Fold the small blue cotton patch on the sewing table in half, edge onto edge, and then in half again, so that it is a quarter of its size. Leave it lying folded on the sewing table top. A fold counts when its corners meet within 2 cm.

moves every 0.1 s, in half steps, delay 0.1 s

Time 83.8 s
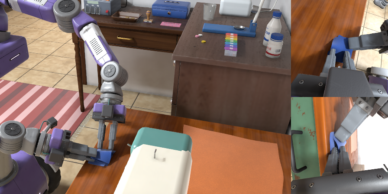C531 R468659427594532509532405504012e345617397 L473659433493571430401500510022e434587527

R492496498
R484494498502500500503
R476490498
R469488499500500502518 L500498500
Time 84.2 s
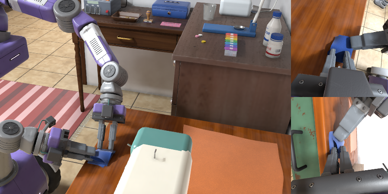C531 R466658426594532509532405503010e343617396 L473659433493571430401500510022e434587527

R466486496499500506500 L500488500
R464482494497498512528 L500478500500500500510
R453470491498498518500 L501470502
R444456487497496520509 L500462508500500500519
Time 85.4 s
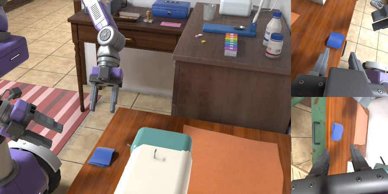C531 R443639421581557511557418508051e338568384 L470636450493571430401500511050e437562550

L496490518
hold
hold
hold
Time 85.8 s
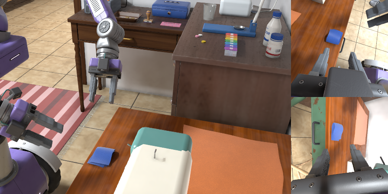C531 R443639421581557511557418508051e338568384 L469632456492571430401500511050e436559554

L507508487500500500486
L510518474500500500472
L516532457
L521540445500498500460
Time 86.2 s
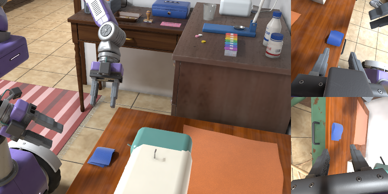C531 R443639421581557511557418508051e338568384 L470634453492571430401500511050e437562551

L522546439500498500467
L524550442
L521554445
L519556453
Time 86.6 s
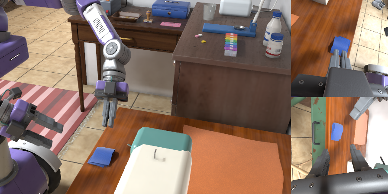C531 R443639421581557511557418508051e338568384 L476645439492571430401499510007e437574537

L514550468
L508538483
L504528493
L500526498
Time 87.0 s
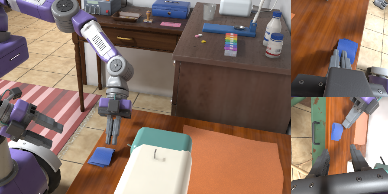C531 R443639421581557511557418508051e338568384 L478655433492571430401500510007e433586524

L502522500
L502516500500498500500
L500510500
L500508500
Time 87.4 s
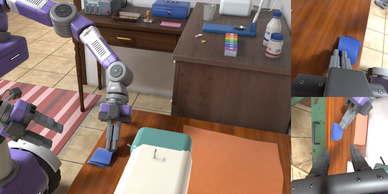C531 R443639421581557511557418508051e338568384 L478659433493571430400500510007e432590522

L500506500
hold
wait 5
L500502500
L500492500
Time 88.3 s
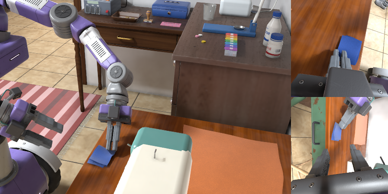C531 R443639421581557511557418508051e338568384 L478660433493571430400500510007e432591522

L499484498
L498478489
L498480483
L496490481
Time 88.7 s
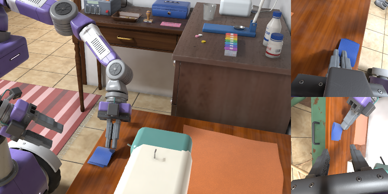C531 R443639421581557511557418508051e338568384 L478656432493571430400500509007e432588522

L496504483
L496512489
L499514494
L499514496
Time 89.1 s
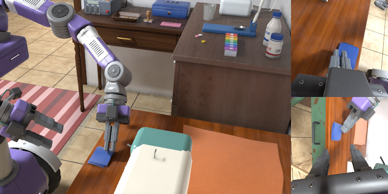C531 R443639421581557511557418508051e338568384 L477657429493571430400500510007e430589519

L499512498
hold
hold
hold
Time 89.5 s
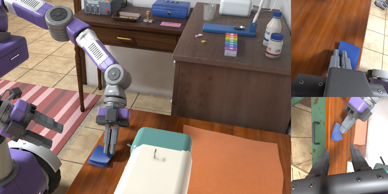C531 R443639421581557511557418508051e338568384 L477659428493571430400500510007e429591517

L502502500
hold
L500500500
L500490500
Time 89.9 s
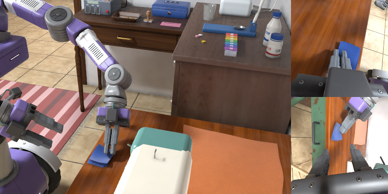C531 R443639421581557511557418508051e338568384 L477659428493571430400500510007e429592516

L501480502500500500515
L501468506
L497460512500500500529
L491448529
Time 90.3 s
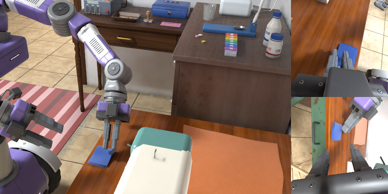C531 R443639421581557511557418508051e338568384 L477654429493571430400500509021e431588519

L485438548500502500522
L481438563
L479444571e514434591
L479450573e506444590
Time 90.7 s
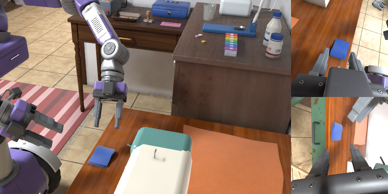C531 R443639421581557511557418508051e338568384 L474641440493571430400500510050e437573535

L477458571
L482468559
L488478542
L494490519
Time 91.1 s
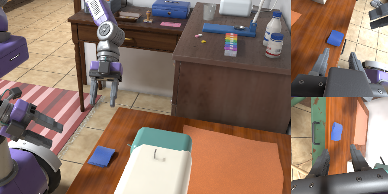C531 R443639421581557511556418508051e338568384 L470633454493571430400500510050e437561552

hold
L500500500
hold
hold
hold
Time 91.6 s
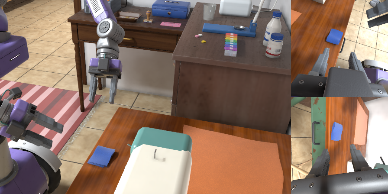C531 R443639421581557511557418508051e338568384 L469632456493571430401500510050e437560555

hold
hold
hold
hold
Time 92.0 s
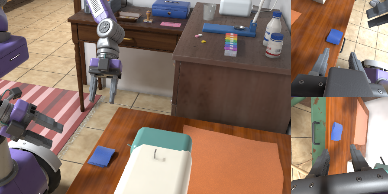C531 R443639421581557511557418508051e338568384 L469632456493571430401500510050e437560555

hold
hold
hold
hold
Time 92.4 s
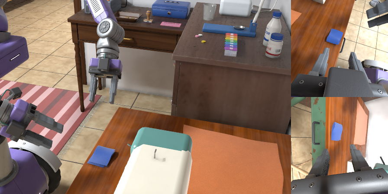C531 R443639421581557511557418508051e338568384 L469632456493571430401500510050e437560555

done
